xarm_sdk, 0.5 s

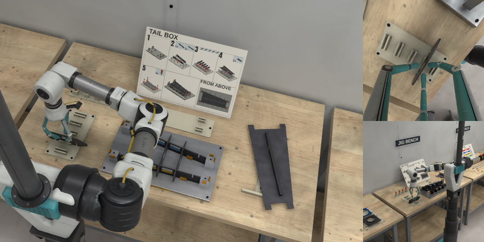R 396 193 57, 0 0 -100, -100 0 0, 29, tips 0 -21 199, 18 10 200, -18 11 200. Base. Camera -379 -410 1446, 57 11 -81, 27 -96 6
arm.set_servo_cartesian([395.9, 193.5, 57.0, 179.8, 0.1, -89.8])
arm.set_gripper_position(141)
arm.move_thumb(0.0, -20.6, 199.0)
arm.move_index(18.2, 10.1, 199.9)
arm.move_middle(-18.2, 10.8, 199.8)
base.move(0.0, 0.0, 0.0)

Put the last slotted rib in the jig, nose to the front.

arm.set_servo_cartesian([397.6, 193.2, 48.2, 179.8, 0.3, -89.7])
arm.set_gripper_position(142)
arm.move_thumb(0.0, -20.7, 199.0)
arm.move_index(18.1, 10.0, 199.8)
arm.move_middle(-18.0, 10.8, 199.7)
base.move(0.0, -0.1, 0.0)
